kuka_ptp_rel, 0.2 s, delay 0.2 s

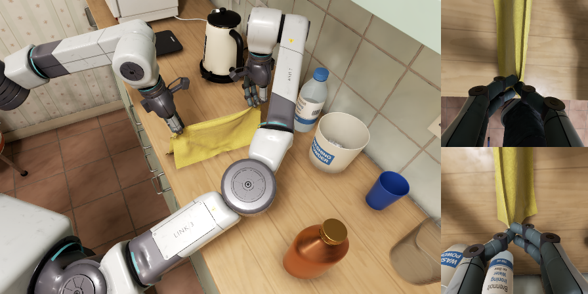R joints 137 47 -94 52 -87 111 139, 711 -426 136, 3 -3 -100, 70 71 0, 0, tips 0 -8 146, 12 2 146, -12 5 147. L joints 134 -13 -79 56 -80 91 -62, 538 -254 137, 17 -23 -96, -70 -71 5, 0, tips 0 8 147, 12 -4 148, -12 -5 147. Torso joints 90. Camera 89 -501 700, 59 16 -79, 31 -95 3

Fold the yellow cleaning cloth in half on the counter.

R: PTP_REL {A1 1.30, A2 0.69, A3 0.28, A4 -0.03, A5 -0.42, A6 1.06, A7 -0.88}
R: GRIP(0.4)
L: PTP_REL {A1 0.93, A2 -0.51, A3 0.97, A4 -0.26, A5 0.09, A6 -0.54, A7 0.41}
